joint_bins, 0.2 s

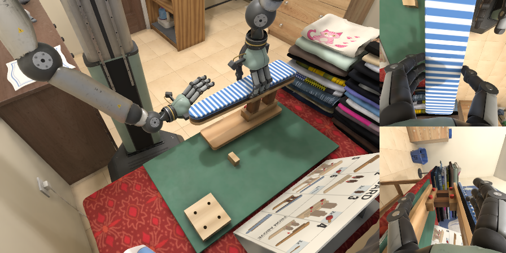R joints 29 -4 -110 41 14 47 40, 275 271 121, -18 98 -5, -1 5 100, 119, tips 0 -69 145, 23 67 147, 0 67 147, -23 67 147. L joints 40 70 -65 111 -74 -22 132, 380 377 212, 0 0 -100, -99 -13 0, 70, tips 0 46 145, 23 -40 146, 0 -41 147, -23 -42 146. Torso joints 941. Camera 868 -22 730, -61 22 -76, 41 91 -6

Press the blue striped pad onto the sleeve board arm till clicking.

128 128 128 128 128 128 128 241 128 128 128 128 128 128 128 128 128 128 128 128 127 127 128 127 129 127 127 112 128 128 128 128 128 128 128 128 128 128 128 128 128
